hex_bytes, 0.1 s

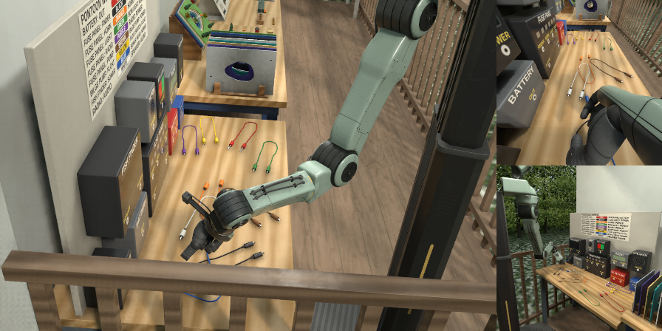R -99 891 957, -54 84 -10, 29 30 91, 21, tips 22 28 129, 22 85 131, 8 53 90, -14 49 79. Base. Camera 964, 3 54 84, 100 -6 0

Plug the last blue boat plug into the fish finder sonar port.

7A09217A175581B82CD06800800800800800800800800800800800800800800800
